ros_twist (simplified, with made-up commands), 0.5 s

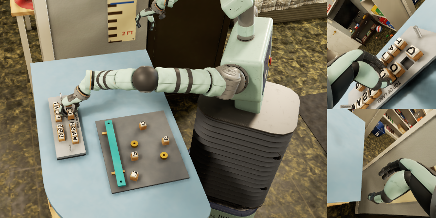R 542 -172 163, 0 1 -100, 100 0 0, 47, tips 12 10 104, 17 70 105, 4 69 105. L 671 365 49, 0 1 -100, -84 -55 -1, 20, tips 14 -23 104, 18 -56 105, 3 -56 105. Base. Camera 41 1379 1308, 16 -67 -72, -95 -31 8

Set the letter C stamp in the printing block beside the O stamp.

right_twist: {linear: {x: 0.000, y: 0.000, z: 0.000}, angular: {x: 0.00, y: 0.00, z: 0.00}}
right_gripper: {position: 0.047}
right_thumb: {thumb_x: 0.000, thumb_y: 0.000, thumb_z: 0.000}
right_index: {index_x: 0.000, index_y: 0.000, index_z: 0.000}
right_middle: {middle_x: 0.000, middle_y: 0.000, middle_z: 0.000}
left_twist: {linear: {x: 0.002, y: 0.000, z: -0.005}, angular: {x: 0.00, y: 0.00, z: 0.00}}
left_gripper: {position: 0.005}
left_thumb: {thumb_x: 0.000, thumb_y: 0.000, thumb_z: 0.000}
left_index: {index_x: 0.000, index_y: 0.000, index_z: 0.000}
left_middle: {middle_x: 0.000, middle_y: 0.000, middle_z: 0.000}
cmd_vel: {linear: {x: 0.000, y: 0.000}, angular: {z: 0.000}}
